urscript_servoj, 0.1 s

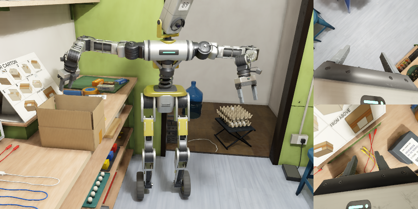R joints 65 105 -67 107 75 -102 126, 238 -593 199, -25 -36 -90, -83 56 0, 51. L joints 41 86 -40 124 67 -80 63, 407 399 179, 38 17 -91, 42 -91 1, 90. Torso joints 437. Base. Camera 1659 -185 675, -92 7 -38, 7 100 1
servoj([1.1363, 1.8259, -1.1772, 1.8655, 1.3032, -1.7884, 2.1929]) # right
rq_move(136) # right
servoj([0.7187, 1.5031, -0.6980, 2.1629, 1.1622, -1.4032, 1.0938]) # left
rq_move(46) # left
set_torso([0.437])
set_base([0.000, 0.000, 0.0000])

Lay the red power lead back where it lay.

servoj([1.0831, 1.8617, -1.2774, 1.8697, 1.2865, -1.6650, 2.2575]) # right
rq_move(145) # right
set_base([0.000, 0.000, -0.0004])
